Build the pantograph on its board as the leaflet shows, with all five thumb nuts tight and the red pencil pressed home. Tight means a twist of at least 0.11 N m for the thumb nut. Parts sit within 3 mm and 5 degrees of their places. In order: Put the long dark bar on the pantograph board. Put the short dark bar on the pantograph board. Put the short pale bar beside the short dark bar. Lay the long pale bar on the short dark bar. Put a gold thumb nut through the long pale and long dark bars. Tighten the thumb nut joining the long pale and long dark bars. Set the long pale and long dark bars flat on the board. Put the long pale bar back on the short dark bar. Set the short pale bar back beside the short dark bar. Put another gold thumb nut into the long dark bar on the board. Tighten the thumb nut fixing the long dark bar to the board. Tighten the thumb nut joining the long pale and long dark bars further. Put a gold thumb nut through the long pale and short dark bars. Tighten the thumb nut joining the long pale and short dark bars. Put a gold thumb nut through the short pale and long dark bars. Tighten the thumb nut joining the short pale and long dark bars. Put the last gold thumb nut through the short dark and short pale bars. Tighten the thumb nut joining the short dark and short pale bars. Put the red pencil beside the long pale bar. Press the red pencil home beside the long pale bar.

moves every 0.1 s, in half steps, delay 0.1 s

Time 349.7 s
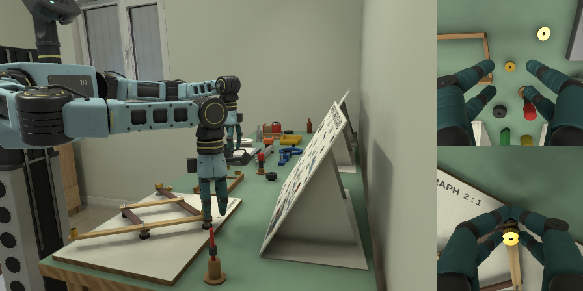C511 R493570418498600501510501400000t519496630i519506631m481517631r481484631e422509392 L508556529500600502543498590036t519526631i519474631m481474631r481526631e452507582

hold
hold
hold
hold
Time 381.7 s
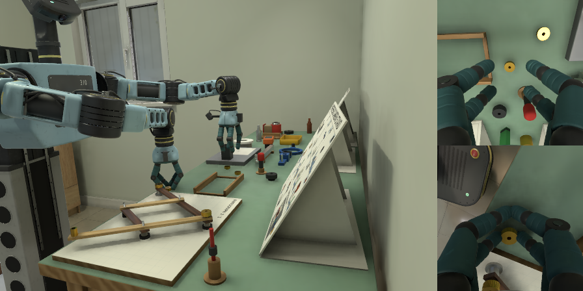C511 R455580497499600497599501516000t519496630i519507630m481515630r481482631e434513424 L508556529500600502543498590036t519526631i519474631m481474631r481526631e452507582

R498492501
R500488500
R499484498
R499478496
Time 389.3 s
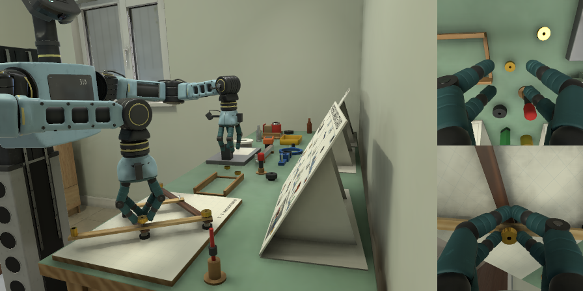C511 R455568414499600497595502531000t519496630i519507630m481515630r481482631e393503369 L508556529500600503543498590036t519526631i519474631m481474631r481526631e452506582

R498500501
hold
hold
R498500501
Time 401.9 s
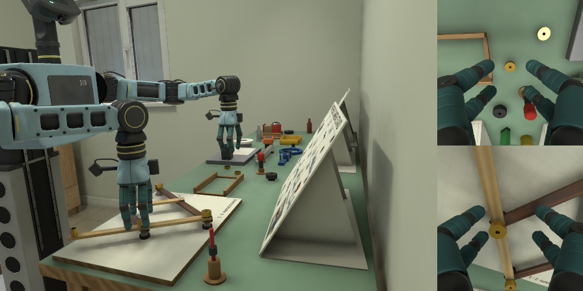C511 R453569414503600499480501598058t519463631i519537631m481537631r481463631e390507369 L508556529500600503543498590036t519526631i519474631m481474631r481526631e452507582

R498500501498366501500
R498498501499366498500
R498498501499366498500
R498498501499366498500 L498498501
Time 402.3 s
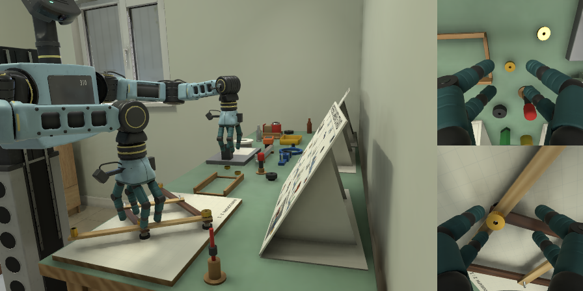C511 R453569415503600501416502555058t519463631i519537631m481537631r481463631e391506369 L508556529500600503543498590036t519526631i519474631m481474631r481526631e452507582

R498498501500366500500
R498498501500366500500e502492499
R498498501500366500500
R498498501499366498500
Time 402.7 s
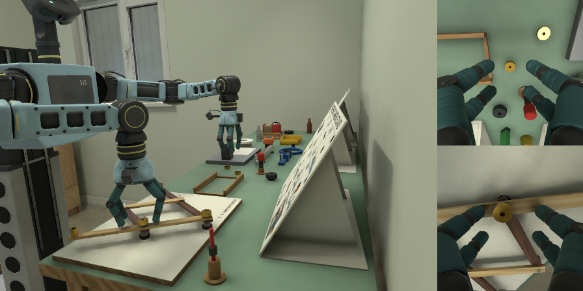C511 R452569414501600503402502480058t519463631i519537631m481537631r481463631e390506369 L508556529500600503543498590036t519526631i519474631m481474631r481526631e452507582

R498498501499366498500
R498500501499366498500
R498500501500366500500
R498500501500366500500
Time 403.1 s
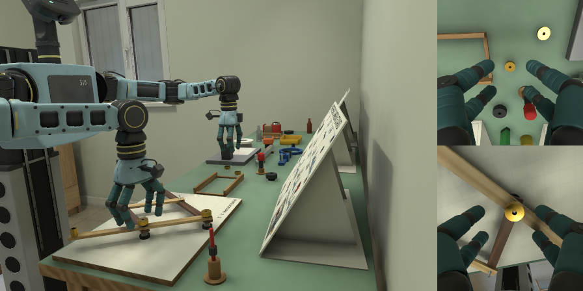C511 R452569413500600503437502422058t519463631i519537631m481537631r481463631e390505369 L508556529500600503543498590036t519526631i519474631m481474631r481526631e452507582

R498500501500364500500e504492501
R498498501499364498500
R498498501499366498500
R498498501499366498500
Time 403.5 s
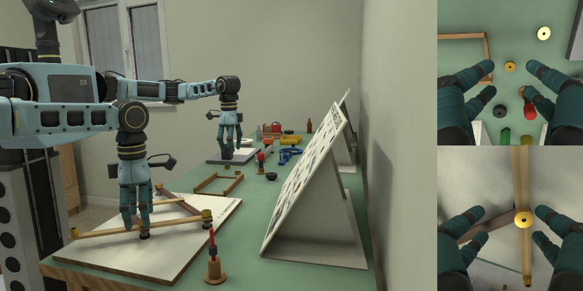C511 R452569413498600502521502402058t519463631i519537631m481537631r481463631e391504369 L508556529500600503543498590036t519526631i519474631m481474631r481526631e452507582

R497500499500366500500
R497500499500366500500
R498500501500366500500
R498498501499366498500
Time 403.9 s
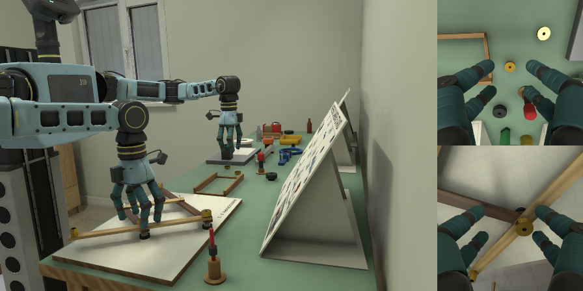C511 R453569412497600500584502445058t519463631i519537631m481537631r481463631e391504369 L508556529500600503543498590036t519526631i519474631m481474631r481526631e452507582

R498498501499366498500e504494501
R500498500497386499500t500505500i500495500m500495500r500505500
R503500503498422501500
R506500504500456500500t500509500i500492500m500491500r500508500
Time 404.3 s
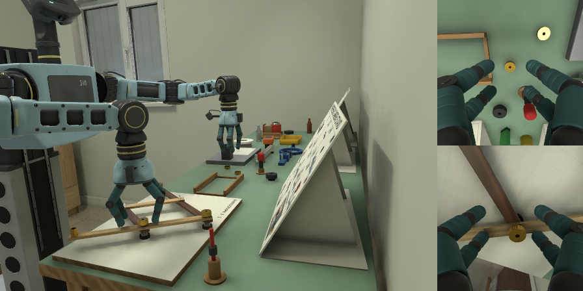C511 R454569413499600497599501515053t519465631i519535631m481535631r481465631e391503369 L508556529500600503543498590036t519526631i519474631m481474631r481526631e452507582

R506502506500476500500t500504499i500494499r500506499
R504500505500486500500t500504500i500496500m500496500r500504500
R501500504500492500500t500505500i500495500m500495500r500505500
hold
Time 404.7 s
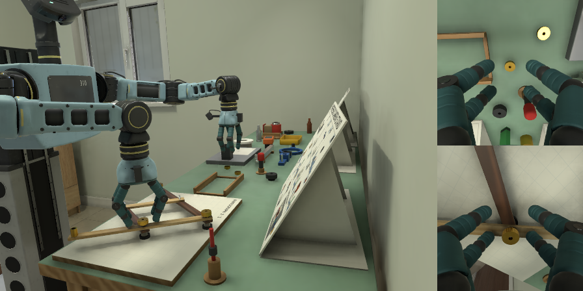C511 R455569414499600497595501530041t519471631i519529631m481529631r481471631e392504369 L508556529500600503543498590036t519526631i519474631m481474631r481526631e452507582

Ri500495499m500495499r500505499
Rt500507498i500488497m500488497r500511497
Rt500500501i500499500m500499500r500501500
Rt500504501i500497501m500497501r500502501
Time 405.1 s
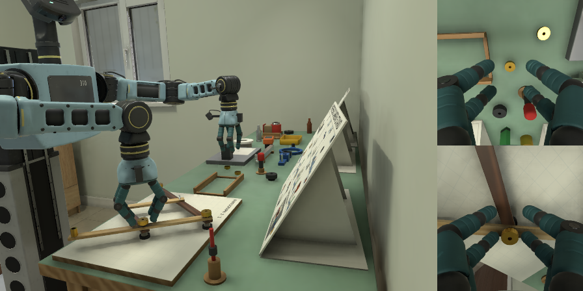C511 R455569414499600497595501532025t519479630i519520630m481520630r481479629e393504369 L508556529500600503543498590036t519526631i519474631m481474631r481526631e452507582

Rt500503501i500498502m500499502r500501502
Rt500505500i500497501m500497501r500503501
Rt500506499i500495500m500496500r500504500
Rt500506500i500494500m500495500r500505500
Rt500505500m500495500r500505500
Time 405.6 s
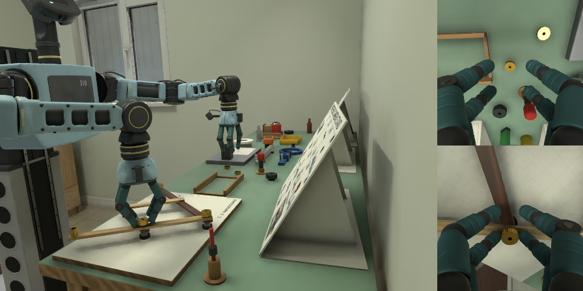C511 R455569414499600497595501531019t519483631i519518631m481518631r481481631e393504369 L508556529500600503543498590036t519526631i519474631m481474631r481526631e452507582

Rt500505500i500495500m500500499r500499500
Rt500505500i500495500m500500499r500499500
Rt500505500i500495500
Rt500505500i500495500
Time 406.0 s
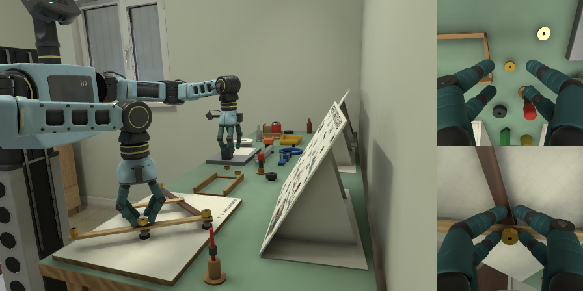C511 R455569414499600497595501531006t519490631i519512631m481518631r481481632e393504369 L508556529500600503543498590036t519526631i519474631m481474631r481526631e452507582

Rt500505500i500495500
Rt500501499i500497498m500497499r500505498
Rt500504497i500492495m500491497r500511496
Rt500508495i500485492m500484494r500517493
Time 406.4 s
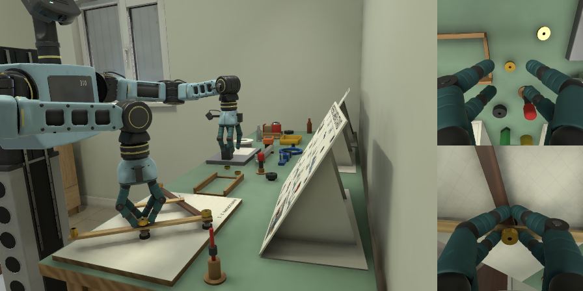C511 R455569414499600497595501531000t519494631i519508632m481518631r481481631e393504369 L508556529500600503543498590036t519526631i519474631m481474631r481526631e452507582

Rt500511494i500483491m500481492r500520492
Rm500481492
hold
hold
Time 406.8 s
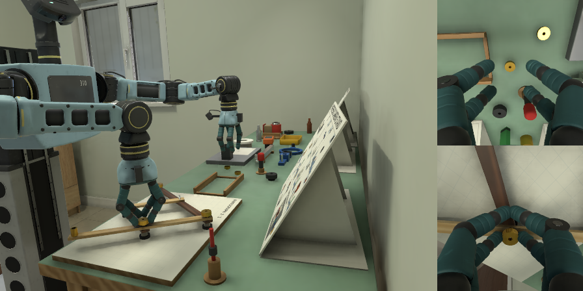C511 R455569414499600498595501532000t519495630i519506630m481517631r481484630e393504369 L508556529500600503543498590036t519526631i519474631m481474631r481526631e452507582

hold
hold
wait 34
R498496501
hold
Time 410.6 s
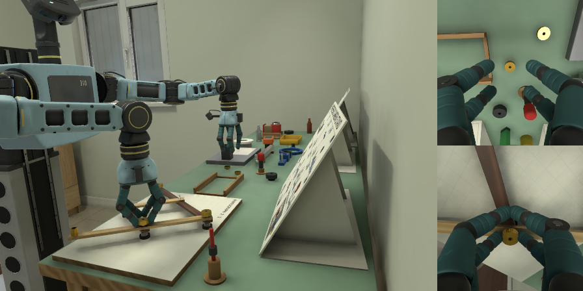C511 R455569414499600498595501532000t519495630i519506630m481517631r481484630e393504369 L508556529500600503543498590036t519526631i519474631m481474631r481526631e452507582

hold
hold
R501500502500516500500
R503500501500532500500
R504500501500546500500
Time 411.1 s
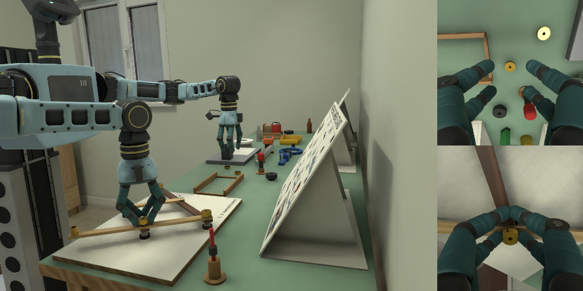C511 R455569414499600498595501530000t519495630i519506630m481517631r481484630e393504369 L508556529500600503543498590036t519526631i519474631m481474631r481526631e452507582

R506498500500550500500
R506498500499550498500
R506498500499550498500
R506498500499550498500
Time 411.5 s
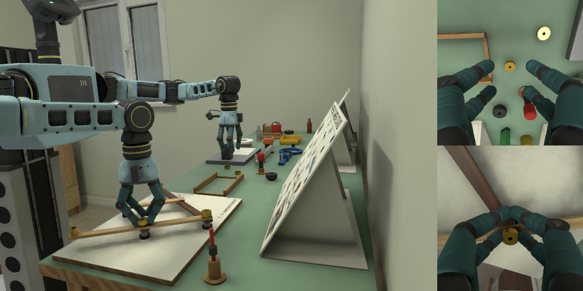C511 R456569414499600498600502503000t519495630i519506630m481517631r481484630e394504370 L508556529500600503543498590036t519526631i519474631m481474631r481526631e452507582

R508498499500550500500
R508498498500550500500
R508500498500550500500
R505500496500550500500
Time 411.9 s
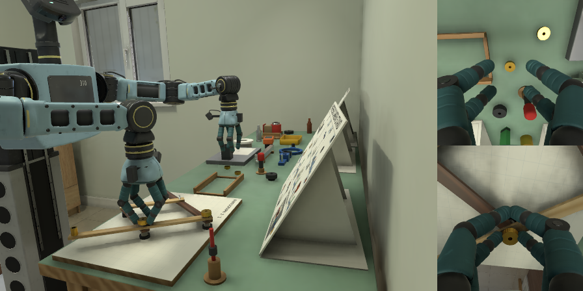C511 R458569413498600498597501474000t519495630i519506630m481516631r481483631e394505370 L508556529500600503543498590036t519526631i519474631m481474631r481526631e452507582

R505500496500550500500
R505498496500550500500e507494502
R504498494500550500500
R504498494500550500500
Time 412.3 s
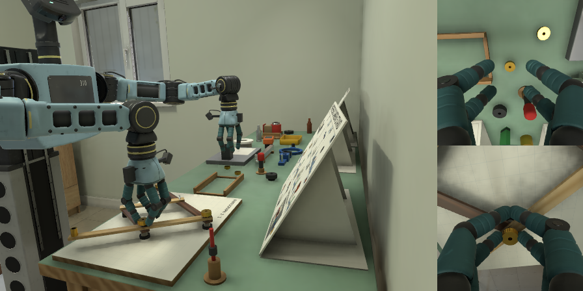C511 R458569413497600499585502447000t519495630i519506630m481516631r481483631e395505370 L508556529500600503543498590036t519526631i519474631m481474631r481526631e452507582

R503498495499550498500
R503498495497550499500
R503498495498550501500
R502498493500550500500
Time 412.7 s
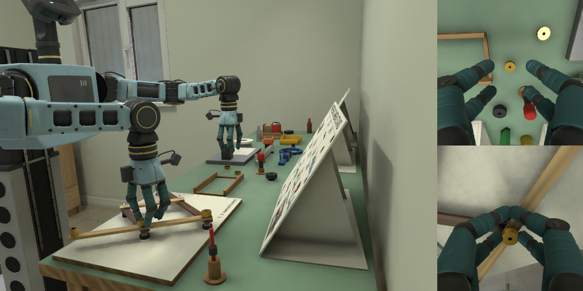C511 R459569412498600499565501424000t519495630i519506630m481516631r481483631e395504370 L508556529500600503543498590036t519526631i519474631m481474631r481526631e452507582

R504498492500550500500
R502498493500550500500
R502498493500550500500
R501498491500550500500
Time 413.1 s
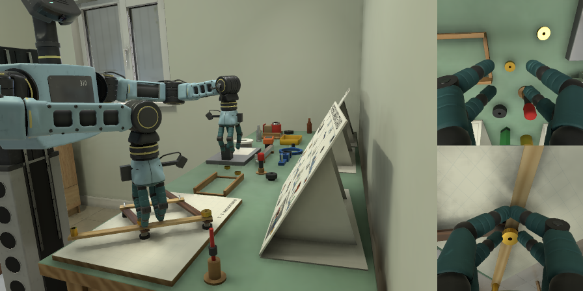C511 R460569411497600500544501410000t519495630i519506630m481516630r481483631e395505371 L508556529500600503543498590036t519526631i519474631m481474631r481526631e452507582

R499498492500550500500
R499498492500550500500
R498498492499550498500
R498498492499550498500
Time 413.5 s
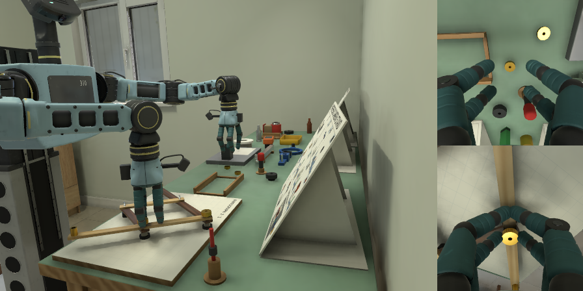C511 R460569409497600501512502401000t519495630i519506630m481516631r481483631e395505370 L508556529500600503543498590036t519526631i519474631m481474631r481526631e452507582

R498498492500550500500
R497498490500550500500
R497498490500550500500
R497498490498550501500
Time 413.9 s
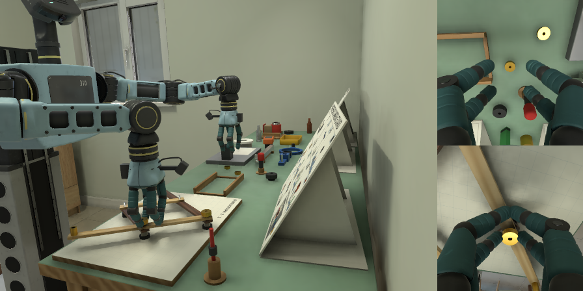C511 R459569408498600502483502402000t519495630i519506630m481516631r481483631e394505370 L508556529500600503543498590036t519526631i519474631m481474631r481526631e452507582

R496498493498550501500
R496498493500550500500
R494498494500548500500e497494499
R494498494500548500500
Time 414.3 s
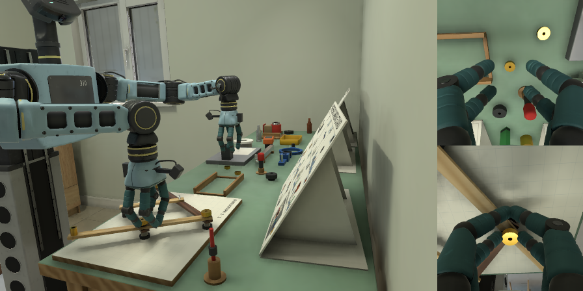C511 R459569407498600502455501411000t519495630i519506630m481516631r481483631e393506370 L508556529500600503543498590036t519526631i519474631m481474631r481526631e452507582

R492498494500550500500
R492500496500550500500
R492500496500548500500
R493498498500534500500
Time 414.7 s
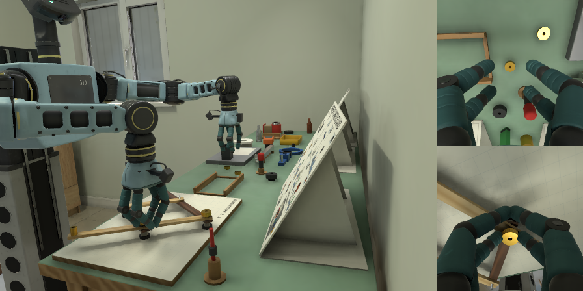C511 R458569406499600503431501428000t519495630i519506630m481516631r481483631e392505369 L508556529500600503543498590036t519526631i519474631m481474631r481526631e452507582

R496498499
hold
hold
hold
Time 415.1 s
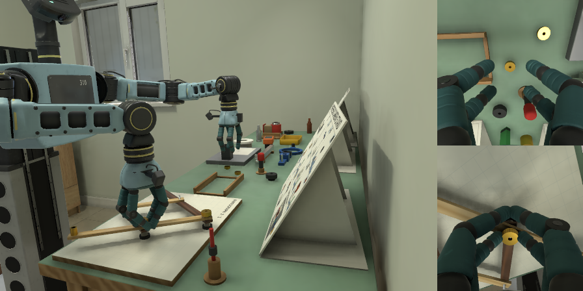C511 R457569406500600503421501439000t519495630i519506630m481516631r481483631e392505369 L508556529500600503543498590036t519526631i519474631m481474631r481526631e452507582

hold
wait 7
R496498499500516500500
R493498498500532500500
R491498497500546500500
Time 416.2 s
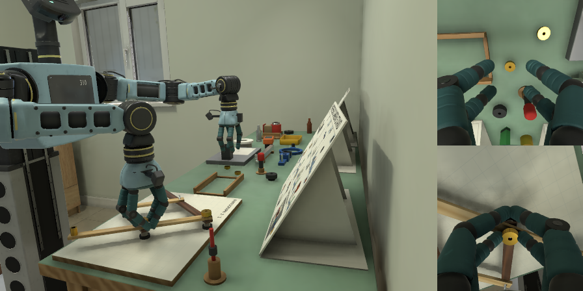C511 R457569406500600503420501440000t519495630i519506630m481516631r481483631e392505369 L508556529500600503543498590036t519526631i519474631m481474631r481526631e452507582

R491498497500550500500
R491498497500550500500
R491498499500550500500
R491498499500550500500
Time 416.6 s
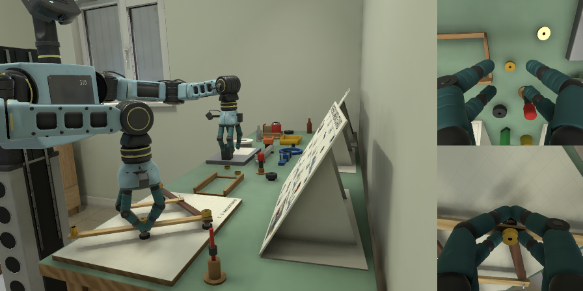C511 R456569406500600503407501464000t519495630i519506630m481516631r481483631e390505369 L508556529500600503543498590036t519526631i519474631m481474631r481526631e452507582

R489498499500550500500
R489498499500550500500
R489500499500550500500
R490500501500550500500
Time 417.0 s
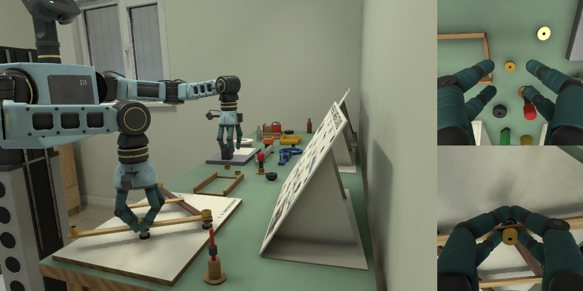C511 R455569406501600503400501496000t519495630i519506630m481516631r481483631e389505368 L508556529500600503543498590036t519526631i519474631m481474631r481526631e452507582

R492498501500550500500
R490498503500550500500
R490498503501550502500
R490498503501550502500e502494499
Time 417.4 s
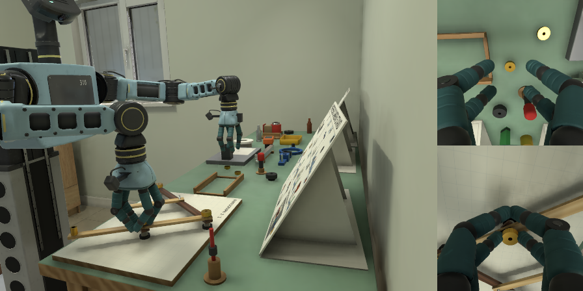C511 R454569406502600502403502525000t519495630i519506630m481516631r481484631e388506368 L508556529500600503543498590036t519526631i519474631m481474631r481526631e452507582

R490498503500550500500
R490498503500550500500
R491498505500550500500
R493498504500550500500
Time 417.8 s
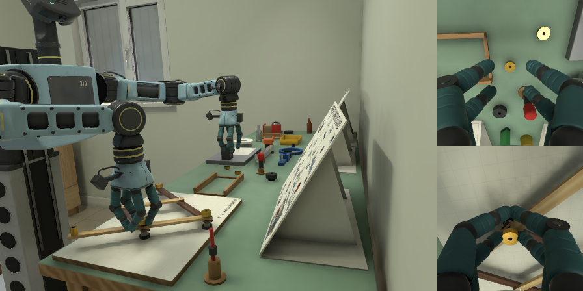C511 R453569407502600501415501552000t519495630i519506630m481516631r481484631e387505368 L508556529500600503543498590036t519526631i519474631m481474631r481526631e452507582

R494498506500550500500
R494498506500550500500
R492498507500550500500
R492498507500550500500
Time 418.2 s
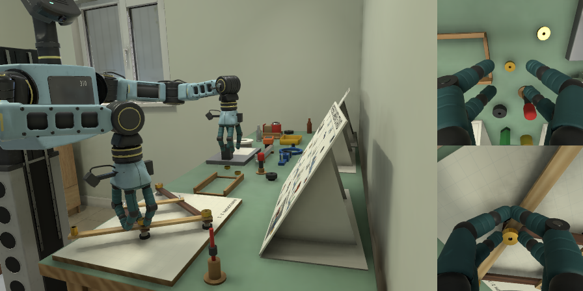C511 R452569408503600501434501575000t519495630i519506630m481516631r481484631e387505367 L508556529500600503543498590036t519526631i519474631m481474631r481526631e452507582

R492498507500550500500
R494500508500550500500
R494500508500550500500
R495498510500550500500
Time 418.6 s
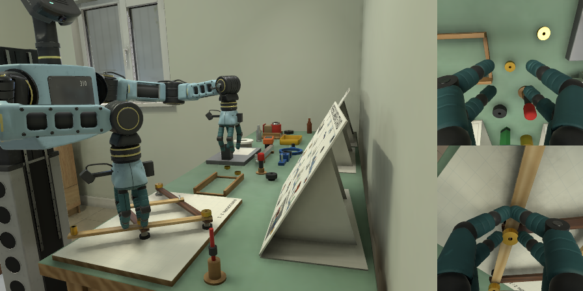C511 R452569409503600500459501591000t519495630i519506630m481516631r481484631e386505367 L508556529500600503543498590036t519526631i519474631m481474631r481526631e452507582

R495498510500550500500
R497498509500550500500
R497498509500550500500
R499500509500550500500
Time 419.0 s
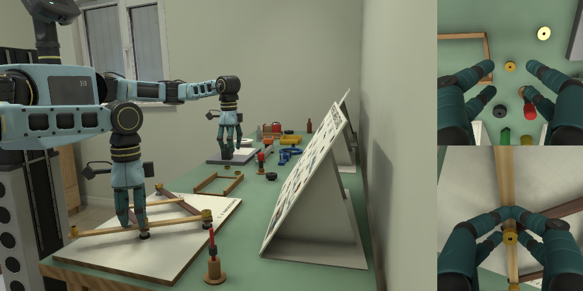C511 R451569410502600499487501599000t519495630i519506630m481516631r481484631e387506368 L508556529500600503543498590036t519526631i519474631m481474631r481526631e452507582

R499500509500550500500
R501500508502550499500
R501498508502550499500e507496502
R501498508500550500500
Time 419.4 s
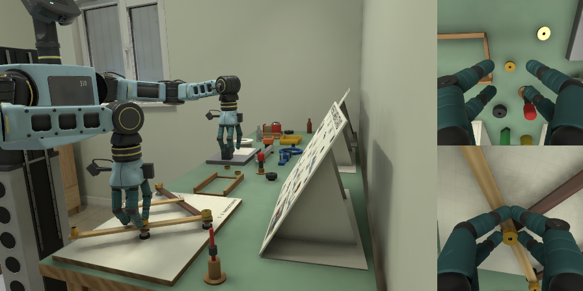C511 R452569411502600498516501599000t519495630i519506630m481516631r481484631e387507368 L508556529500600503543498590036t519526631i519474631m481474631r481526631e452507582

R501498508500550500500
R501500508500550500500
R502498508500548500500
R500498506500534500500
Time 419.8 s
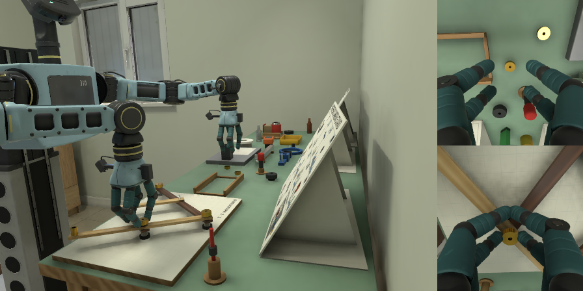C511 R452569412501600498544501590000t519495630i519506630m481516631r481484631e388506368 L508556529500600503543498590036t519526631i519474631m481474631r481526631e452507582

R499498503
hold
hold
hold
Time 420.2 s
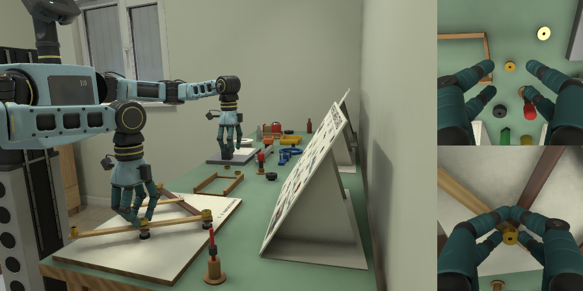C511 R453569413501600498554501584000t519495630i519506630m481516631r481484631e389507368 L508556529500600503543498590036t519526631i519474631m481474631r481526631e452507582

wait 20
Rt500509496i500485492m500482493r500518493
Rt500500498i500495496m500490496r500510496
Rt500487501i500510500m500502499r500498499
Rt500481501i500519501m500508500r500492500
Rt500484502m500509501r500491501
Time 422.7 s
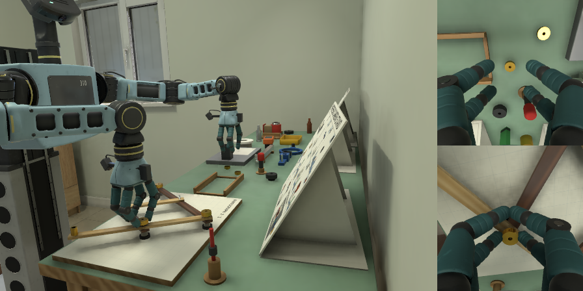C511 R453569413501600498554501584000t519491629i519507629m481517630r481483630e389507368 L508556529500600503543498590036t519526631i519474631m481474631r481526631e452507582

Rm500507501r500493501
Rm500503500r500497500
hold
R501500502t500492500i500508501m500507500r500493500
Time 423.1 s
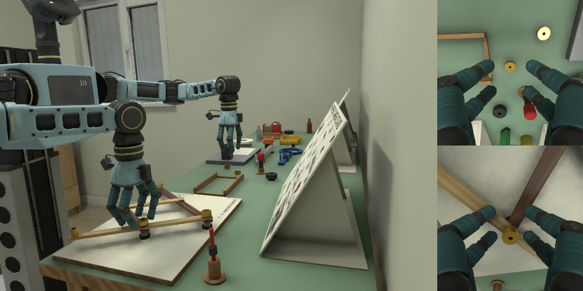C511 R453569413501600498554501584032t519476631i519524631m481525631r481475631e389507368 L508556529500600503543498590036t519526631i519474631m481474631r481526631e452507582

R504498505t500487499i500513500m500512500r500488500
R507496508499488498500t500489500i500511500
R506496506499448498500
R504498505499406498500
